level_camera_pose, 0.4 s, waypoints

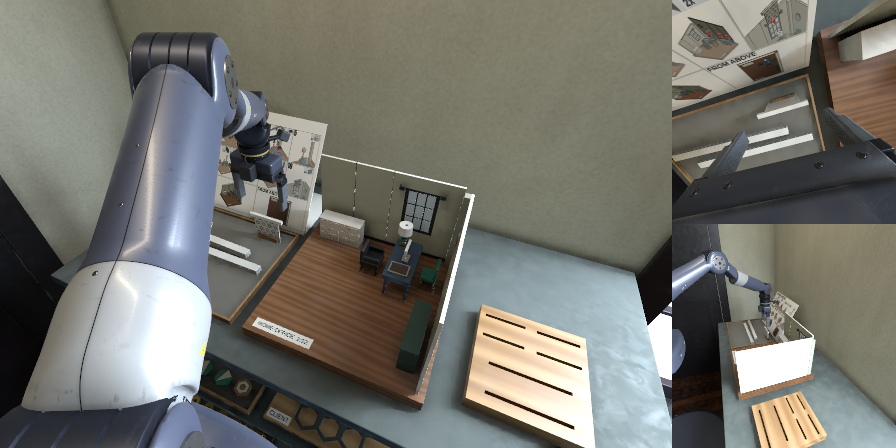R -174 515 697, 0 100 0, 91 0 -42, 110. Base. Camera 660, 1 65 76, 100 -1 0
R456629424500600500591500458110 B500500500

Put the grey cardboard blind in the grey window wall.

R456643425500600500591500458110
